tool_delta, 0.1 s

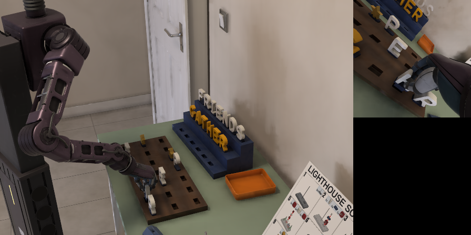R -145 991 1304, 5 100 2, 95 -5 32, 8, tips 13 29 104, 20 50 105, 6 49 105, -8 35 47, -18 35 43. Base. Camera 1063, -2 48 87, 100 4 0

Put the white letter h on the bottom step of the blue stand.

R501502474500500500492t502521491i497489495m499489494r500500500l500500500 B500500500
